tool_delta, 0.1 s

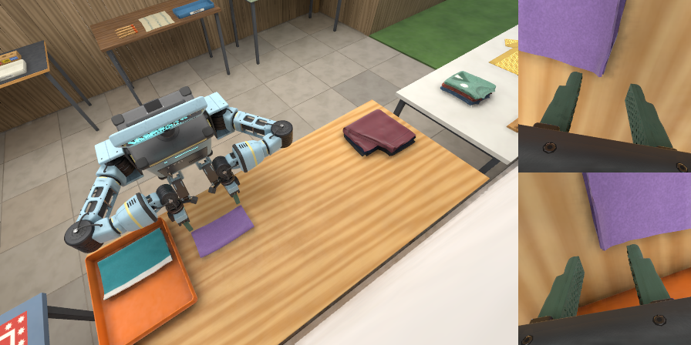R -406 998 414, 13 97 -21, 51 -25 -83, 44. L -197 997 542, 13 97 -21, -51 25 82, 44. Base. Camera 1874, -7 82 56, 100 8 0

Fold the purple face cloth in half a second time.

R500504500500500498500 L502500500500500498500
